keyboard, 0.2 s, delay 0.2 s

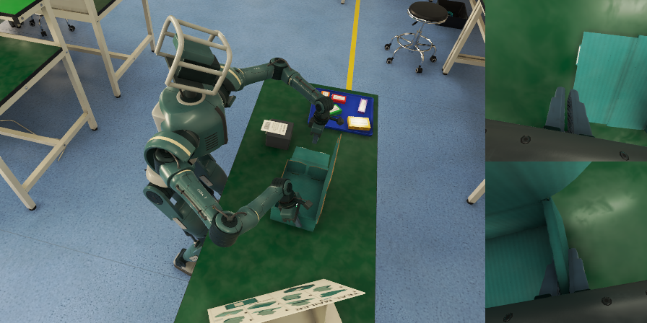R 251 1182 716, 42 89 -15, -33 0 -94, 8. L 367 1154 1140, 0 100 0, -41 0 -91, 6. Base. Camera 1215, 2 76 65, 100 -3 0

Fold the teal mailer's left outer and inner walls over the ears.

R> x4 L> f3 z4
